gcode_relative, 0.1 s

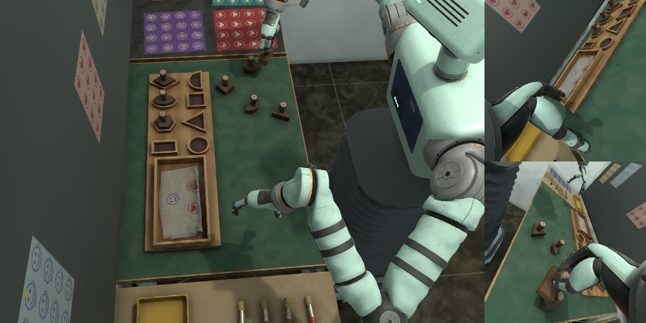R 377 -391 118, 0 -1 -100, 50 86 -1, 13, tips 14 26 104, 18 49 105, 4 55 105. L 472 173 138, 0 1 -100, -97 26 0, 81, tips 13 10 103, 18 -89 104, 3 -90 106. Base. Camera 581 623 1095, -7 -53 -85, -100 9 3

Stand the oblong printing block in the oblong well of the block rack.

T1 G91 G1 X13.5 Y12.1 Z0.7 A-0.2 B0.4 C-2.7 S0.2
T1 M100 (thumb) 1.0 2.0 -1.0
T1 M100 (index) -0.4 -1.8 -0.9
